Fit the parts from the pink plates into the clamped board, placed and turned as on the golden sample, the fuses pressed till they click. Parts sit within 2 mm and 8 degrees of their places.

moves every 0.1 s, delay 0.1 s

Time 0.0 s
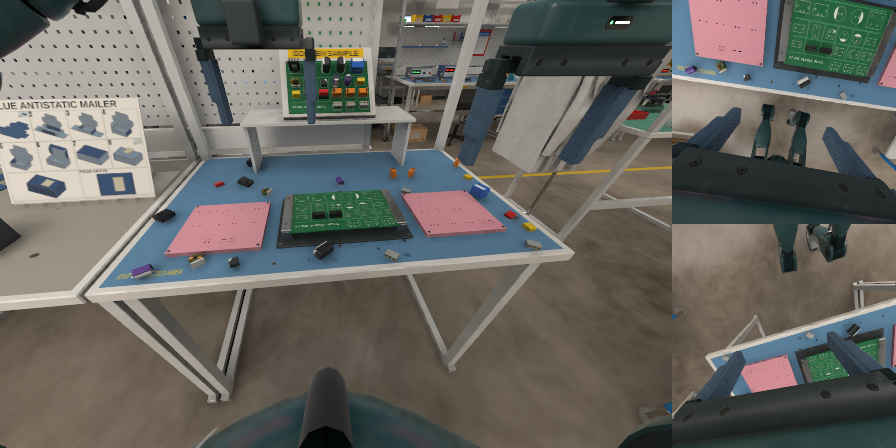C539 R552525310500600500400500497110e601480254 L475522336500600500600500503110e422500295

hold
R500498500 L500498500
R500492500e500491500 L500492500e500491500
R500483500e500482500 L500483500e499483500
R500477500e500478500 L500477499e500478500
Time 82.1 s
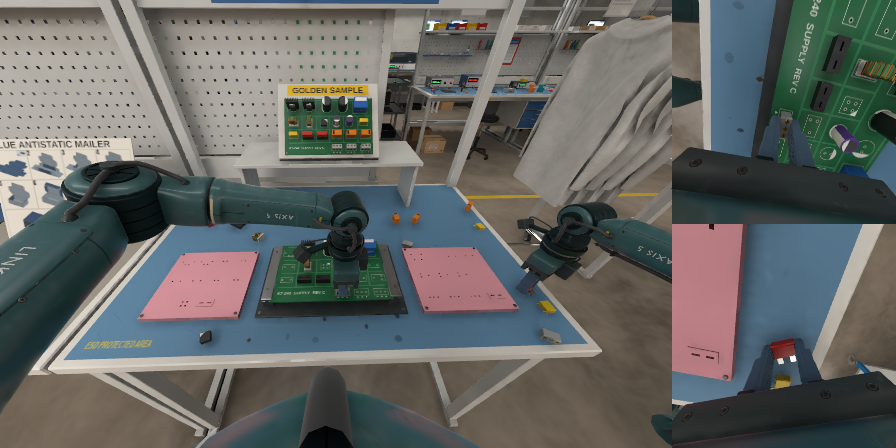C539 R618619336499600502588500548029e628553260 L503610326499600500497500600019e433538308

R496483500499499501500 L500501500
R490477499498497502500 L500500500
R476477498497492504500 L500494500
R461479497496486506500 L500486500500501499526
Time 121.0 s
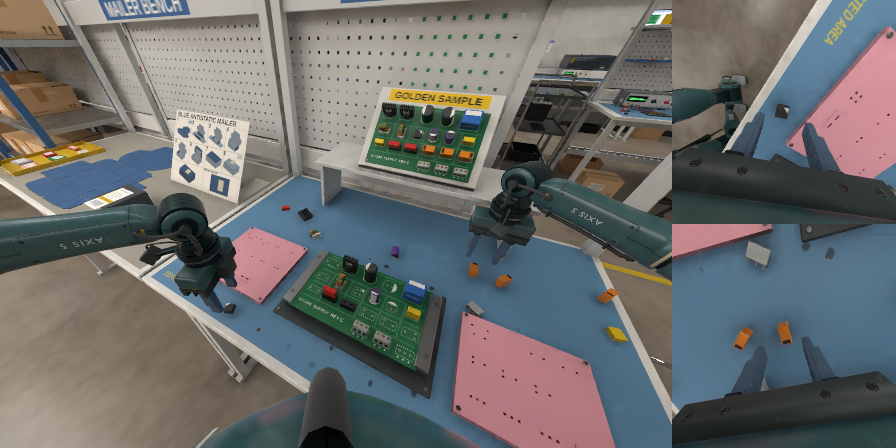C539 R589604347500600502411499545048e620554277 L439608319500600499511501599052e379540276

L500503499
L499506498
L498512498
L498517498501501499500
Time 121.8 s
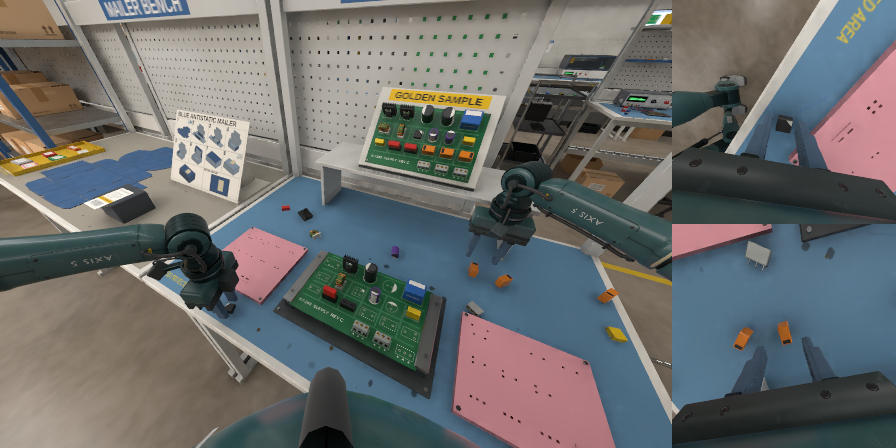C539 R589604347500600502411499545048e620554277 L438617318500600500511500599032e379544276

Le500501500
hold
L500500500
L500501500500500500468
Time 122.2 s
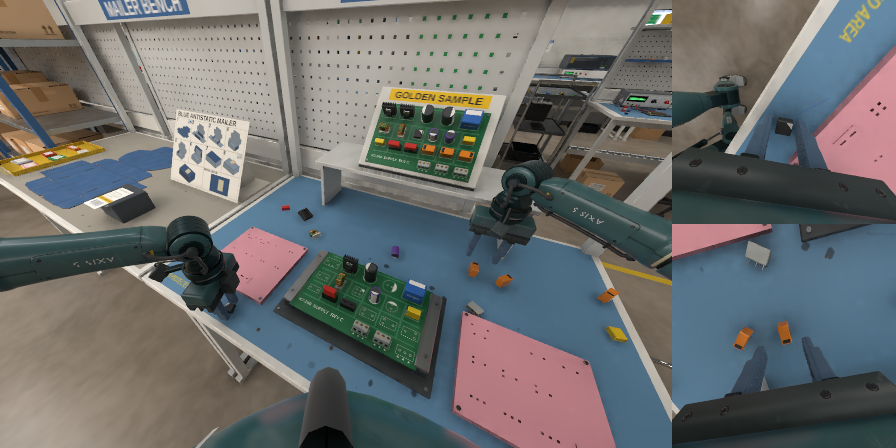C539 R589604347500600502411499545048e620554277 L438618318500600500511500599032e379544276

hold
hold
hold
hold
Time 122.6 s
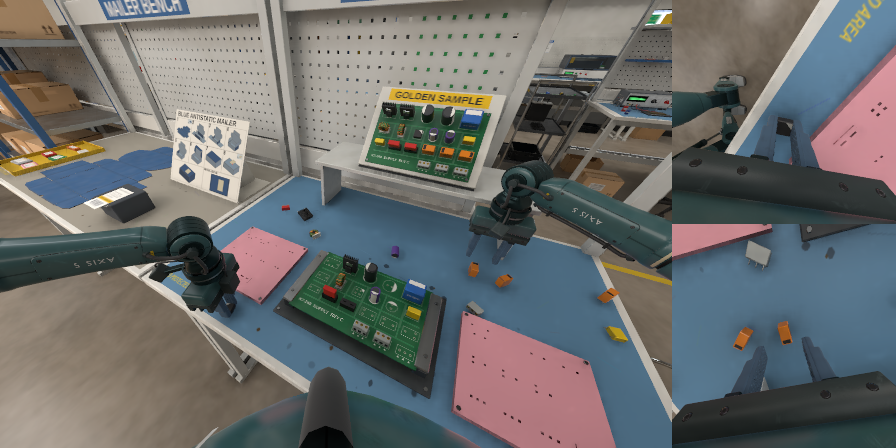C539 R589604347500600502411499545048e620554277 L438618318500600500511500599019e379544276

hold
R498505499500498500480 L500494500
R497511498500497499500 L500487500
R497518499500498499500 L500476500
R498523499 L501466500500501500500
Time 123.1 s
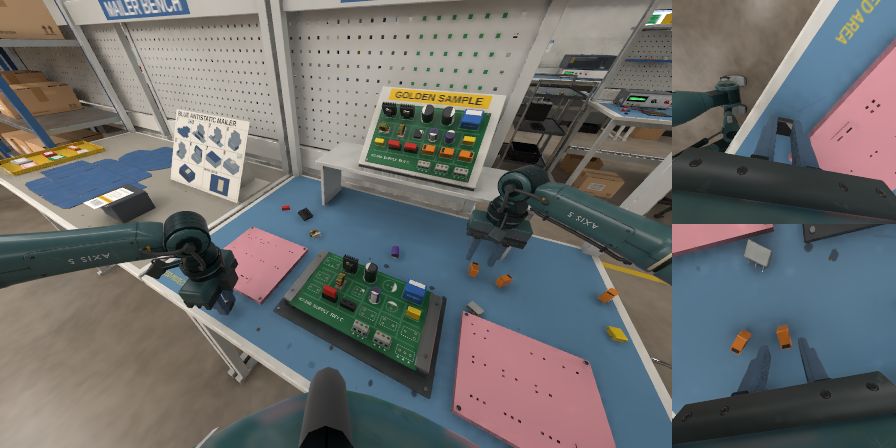C539 R589607347500600502410500543034e620555277 L438614318500600500511500599019e378543276

R500520499 L506463500500504500500
R501512500500500500472 L514464502500510500500
R500505501 L529474503500522500500
L544486505500534500500e529489533
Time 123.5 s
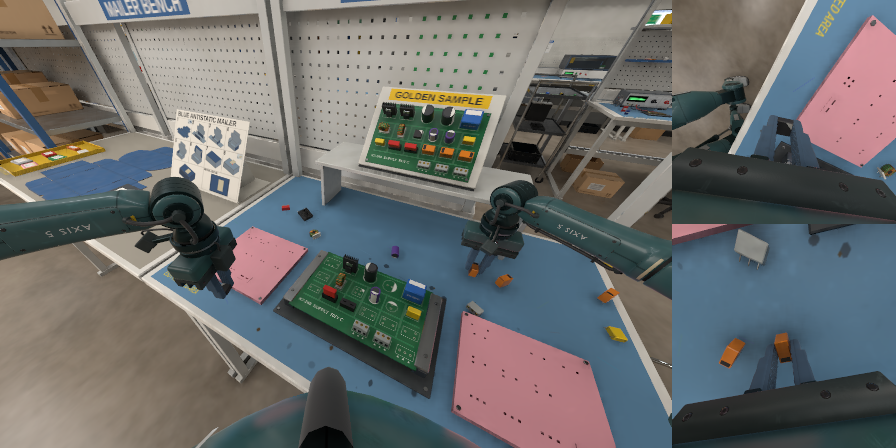C539 R588614347500600502410500543016e619557277 L442599319501600501523499597019e379538277

L557494507500543501500
L565498507500548500500
L566500507500549499500
L567501507501550499500
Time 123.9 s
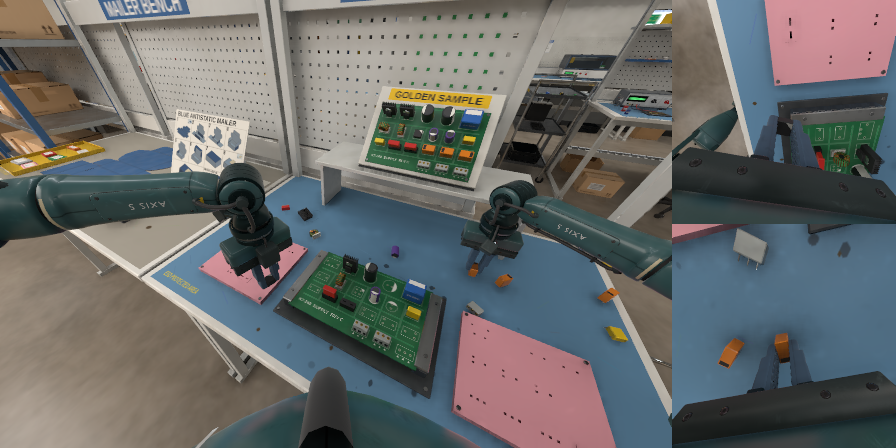C539 R588614347500600502410500543015e619558277 L471596322500600500584500555019e401535297

L568500507501551500500
L566501507501550500500
L561504507501546499500e558503516
L554508507501540499500e553503510
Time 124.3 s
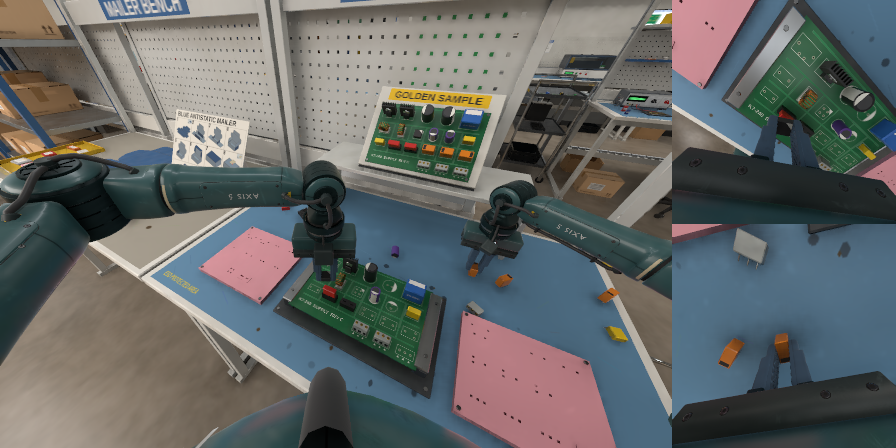C539 R588614347500600502410500543015e619558277 L497597324500600500600500491019e421536306

L539514505501529499500
L523520503501518500500
L509520503501508500500
L502518502
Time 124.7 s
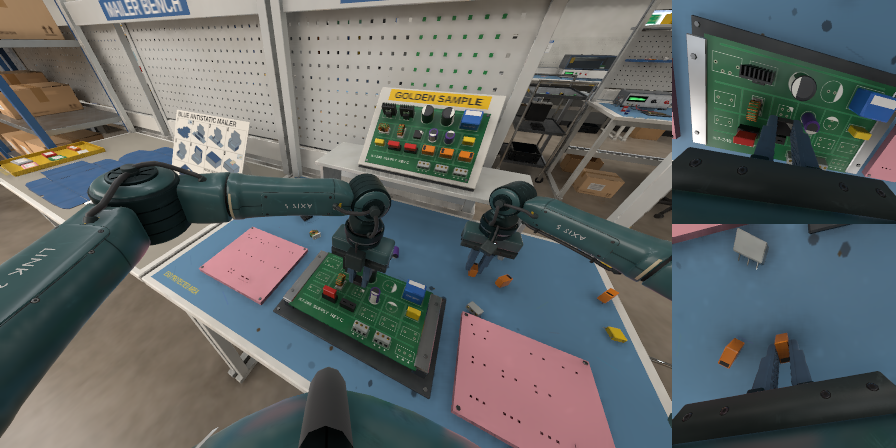C539 R588615347500600502410500543015e619558277 L512603326500600501589500454019e439539309

L500513500500500499500
L500507500
hold
hold
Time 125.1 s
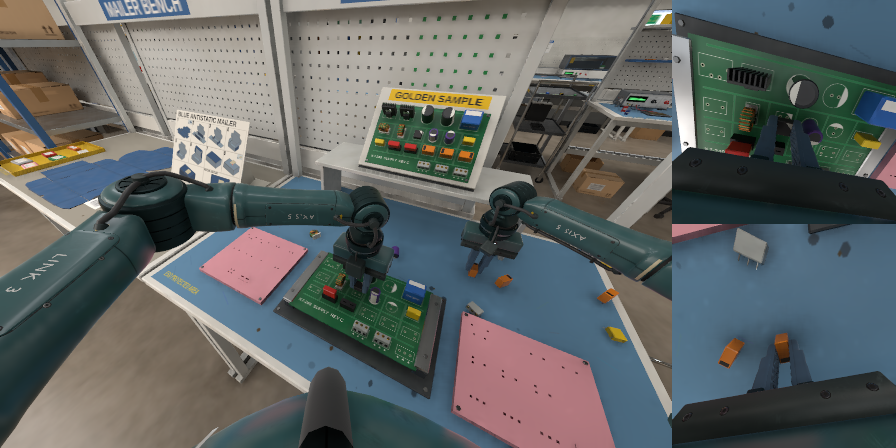C539 R588615347501600502410500543015e619558277 L512608326501600501588500453019e440542309

hold
L499501500
L499503499501500500500
L499505498
L499504498
L499504500
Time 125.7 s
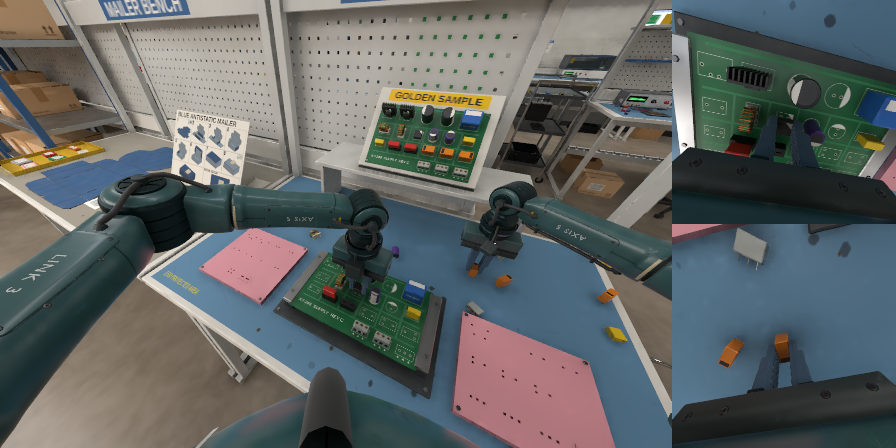C539 R588615347501600502410500543015e619558277 L512609326501600502588500453019e439543309

L500504500
L500505500
L500506500
L500506500
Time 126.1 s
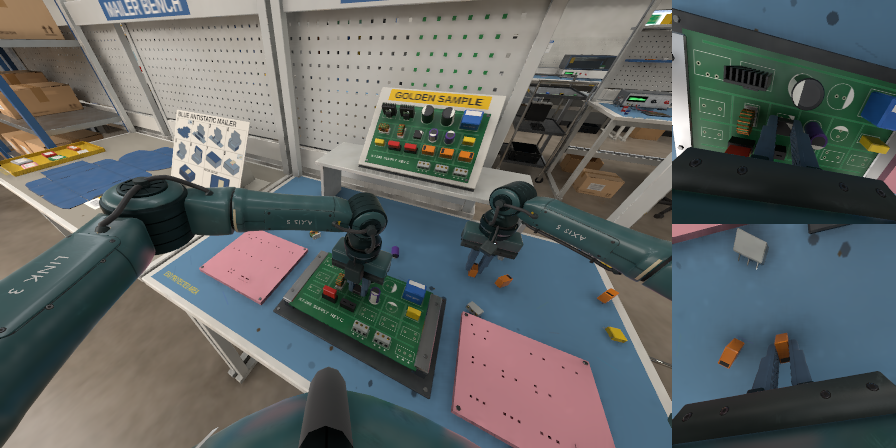C539 R588615347500600502410500543015e619558277 L512611326501600502588500453019e439544309

L500505500
hold
hold
L500500500
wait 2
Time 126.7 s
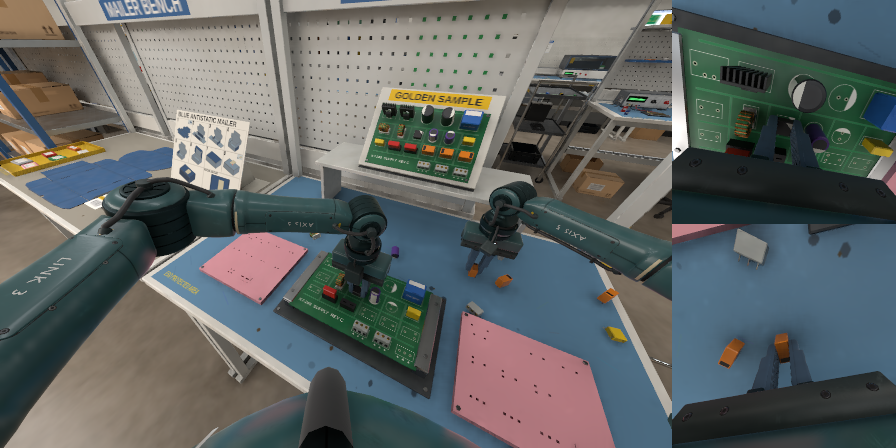C539 R588615347500600502410500543015e619558277 L512612326501600502588500453019e439544309

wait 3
R500495500 L500500499500500500515
R500487500 L500500499500500500507
R500475500
R499467498500501500500 L500498500
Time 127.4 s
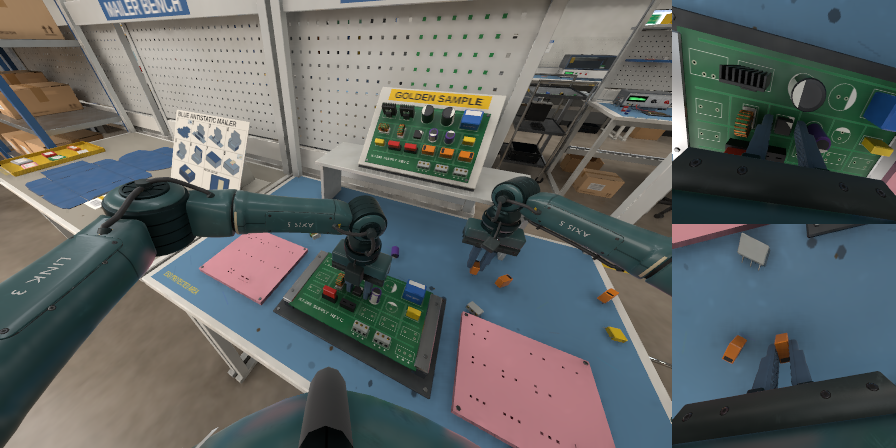C539 R588611347501600502410500543015e619557277 L512612326501600502588500453026e439544309

R492466492500508500500 L500491500
R482471485500516500500 L499483500500499500500
R469481475500526500500 L492477500500498500500
R458491466500536501500 L483475499500496500500
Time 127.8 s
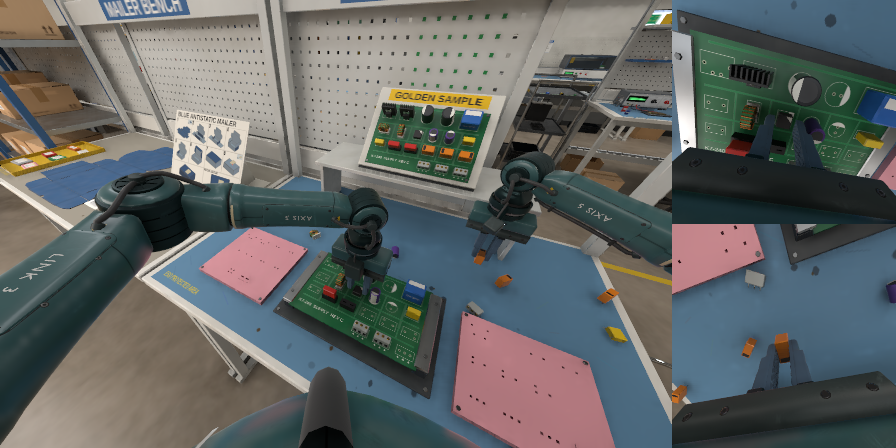C539 R583597342500600502418499558015e620553276 L511607326501600502589500454026e439542309

R453497461500540501500 L469480498500491500500
R452499460500542501500 L456486496500487500500
R452501460500542501500 L447490495499485500500
R452501461500542501500 L443493495499484500500
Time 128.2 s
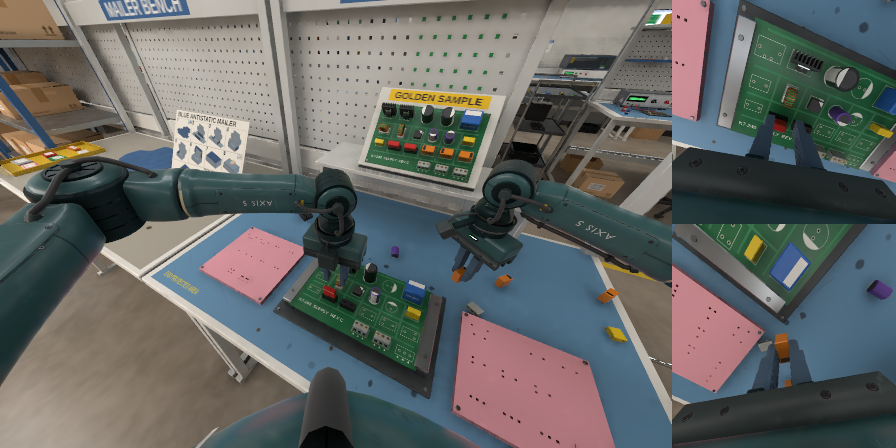C539 R563596325499600502466498594015e620554275 L496599324501600502595500468026e426537307

R452502461500542501500 L439494495499484500500
R452502461500541501500 L437494495499483500500
R458506466500535501500e480507521 L436494495499482501500
R468512474500528501500e484501517 L434494495499482501500
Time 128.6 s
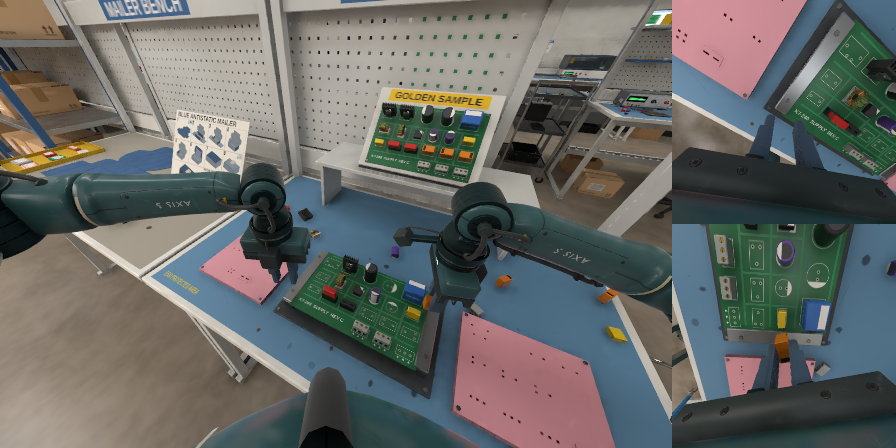C539 R542596307498600502526498597015e614559282 L469596322501600502600499493026e401536297

R481515485500518500500 L435494494499482500500
R492516494499508500500 L433494494500482500500
R497514498 L436494494500482501500e465498454
R500509500 L442494495499484501500
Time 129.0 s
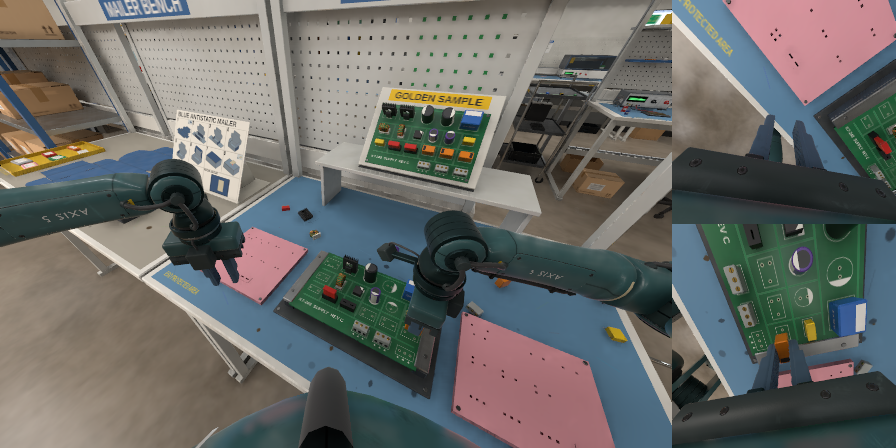C539 R535603302498600501546500589015e609561287 L440593320501600502598499521026e380536278

R501505500 L452495496499487501500
L468497498499491501500
R500501501 L483498499500495501500
L494500500
